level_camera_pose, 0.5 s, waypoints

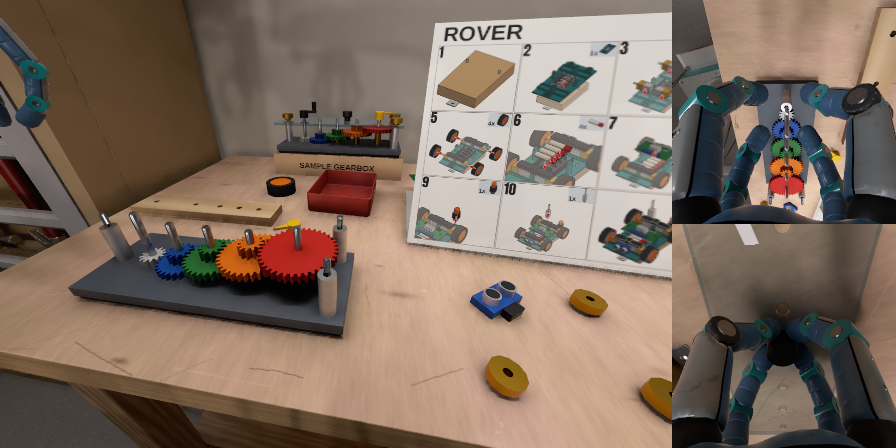R 714 184 281, 0 100 0, 97 0 24, 14, tips 0 -13 122, 12 0 122, 0 15 122, -16 0 122. L -314 28 233, 0 100 0, -58 0 82, 36, tips 0 25 123, 24 0 123, 0 -25 123, -25 0 123. Base. Head -5 31. Camera 200, 0 52 86, 100 0 0
R678546320500600500597500524014t500500500i500500500m500500500r500500500 L421507308500600500442500582036t500500500i500500500m500500500r500500500 B500500500 E500500

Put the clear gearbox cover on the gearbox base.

R678542320500600500597500524000t500528479i465500468m500463468r538500467 E501500
